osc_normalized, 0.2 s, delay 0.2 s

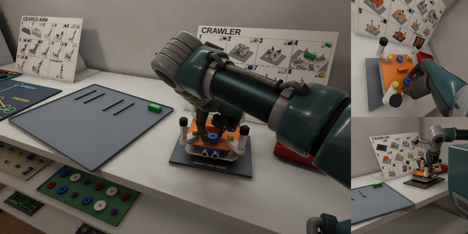R 517 -22 82, -1 1 -100, 96 -27 -1, 15, tips 17 26 124, 15 68 125, 6 45 63, -10 42 56, -22 41 51. Camera 171 -230 377, 62 59 -53, 68 -73 -1

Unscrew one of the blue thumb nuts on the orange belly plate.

[-0.003, -0.003, 0.000, 0.003, -0.002, -0.015, 0.64, 0.000, 0.000, 0.000, 0.000, 0.007, 0.000, 0.000, 0.000, 0.000, 0.000, 0.000, 0.000, 0.005, -0.012, 0.010]
